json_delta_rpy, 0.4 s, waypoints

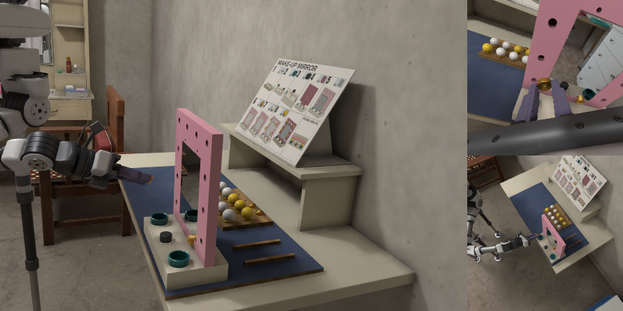R 681 -308 170, 85 40 -34, 52 -70 49, 21. Base. Camera 909 -1170 501, -2 96 -28, 100 4 7

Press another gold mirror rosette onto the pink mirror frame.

{"arm": {"position": {"x": 47.6, "y": -17.2, "z": -85.7}, "rotation": {"roll": 22.0, "pitch": 12.0, "yaw": -6.8}, "grip": 0.13}, "base": {"forward": 0.0, "left": -0.1, "turn_left": 0.0}}
